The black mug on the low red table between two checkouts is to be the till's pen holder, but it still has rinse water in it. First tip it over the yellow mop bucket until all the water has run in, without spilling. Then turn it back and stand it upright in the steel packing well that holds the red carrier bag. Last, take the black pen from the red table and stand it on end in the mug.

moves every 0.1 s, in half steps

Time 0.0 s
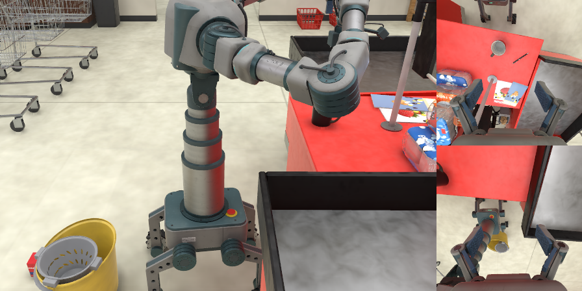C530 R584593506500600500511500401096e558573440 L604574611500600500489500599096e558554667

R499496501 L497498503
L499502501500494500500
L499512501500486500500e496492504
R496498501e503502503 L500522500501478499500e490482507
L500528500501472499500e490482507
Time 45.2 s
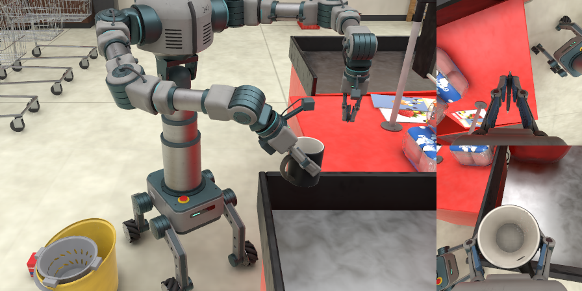C530 R557622445570571511515500401076e444586481 L601627516503600509405500531010e596566593

B561497539
B556496536
B550496532
B541497526
B532498520
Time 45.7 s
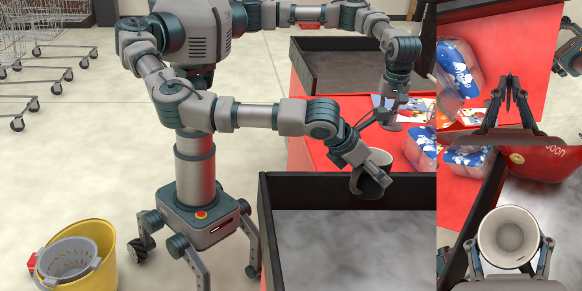C530 R589622434568571519527500404076e474586455 L625627510502600510402500519010e611566586

B522498514
B512499507
hold
hold
hold
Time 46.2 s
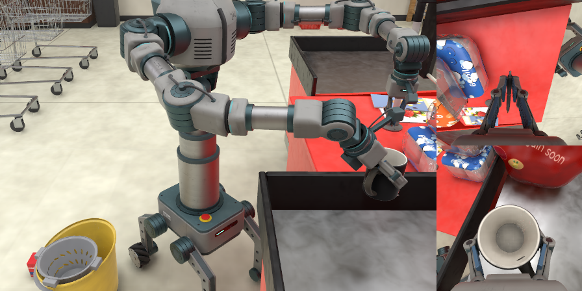C530 R594621433568571520529500404076e481586449 L628627510502600510402500517010e614566585

hold
hold
hold
hold
hold
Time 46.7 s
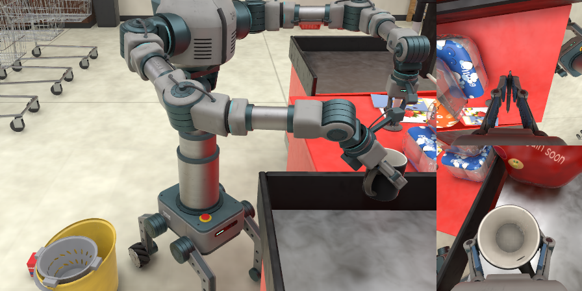C530 R594621433568571520529500404076e481586450 L628627510502600510402500517010e614566584

hold
hold
hold
hold
hold
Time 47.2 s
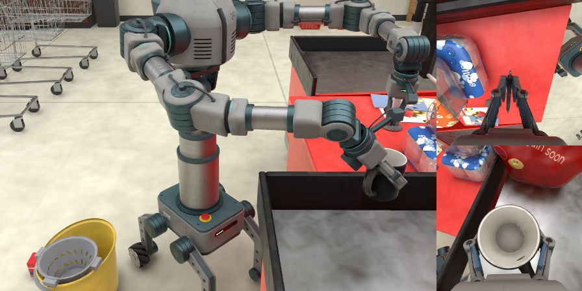C530 R594621433568571520529500404076e481586450 L628627510502600510402500517010e614566584

hold
hold
hold
hold
hold
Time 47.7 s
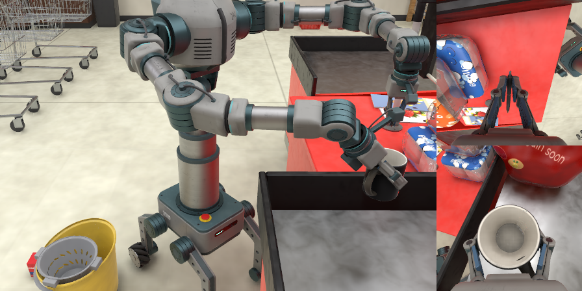C530 R594621433568571520529500404076e481586450 L628627510502600510402500517010e614566584

hold
hold
hold
hold
hold
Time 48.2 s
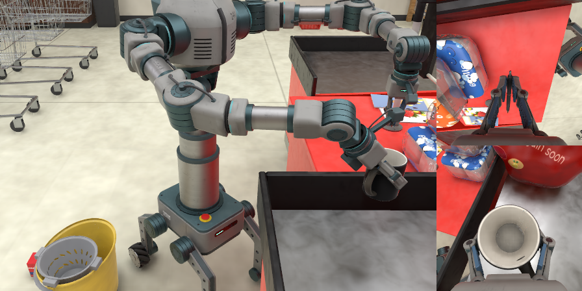C530 R594621433568571520529500404076e481586450 L628627510502600510402500517010e614566584

hold
hold
hold
hold
hold
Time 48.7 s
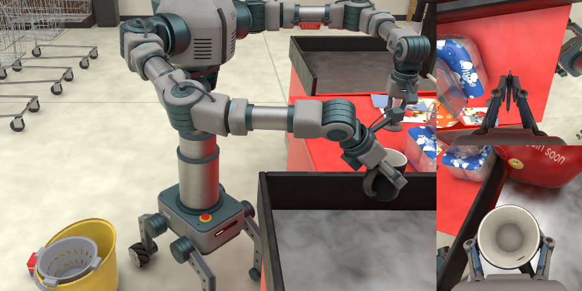C530 R594621433568571520529500404076e481586450 L628627510502600510402500517010e614566584

hold
hold
hold
hold
hold
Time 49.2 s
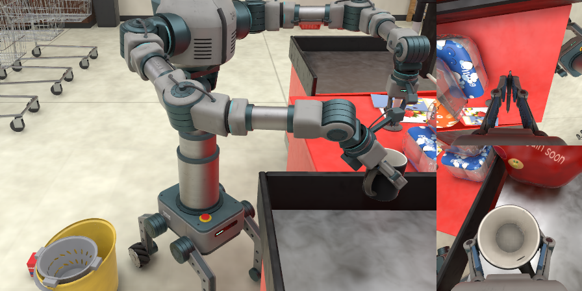C530 R594621433568571520529500404076e481586450 L628627510502600510402500517010e614566584

hold
hold
hold
hold
hold
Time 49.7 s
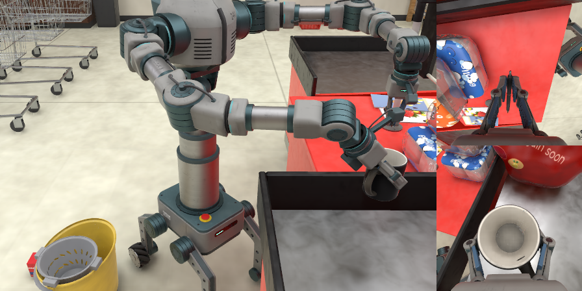C530 R594621433568571520529500404076e481586450 L628627510502600510402500517010e614566584

hold
hold
hold
hold
hold
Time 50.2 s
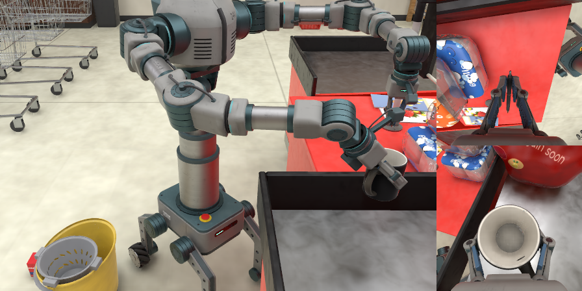C530 R594621433568571520529500404076e481586450 L628627510502600510402500517010e614566584

hold
hold
hold
hold
hold
